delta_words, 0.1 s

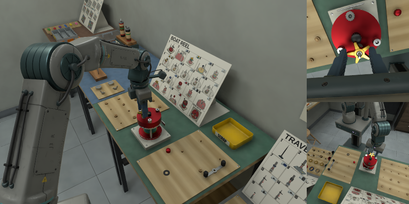R -73 589 717, 0 100 -1, 37 -1 -93, 41. Camera 731, -3 61 79, 100 5 0

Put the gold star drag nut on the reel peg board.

R near 1 ccw 27 close 9
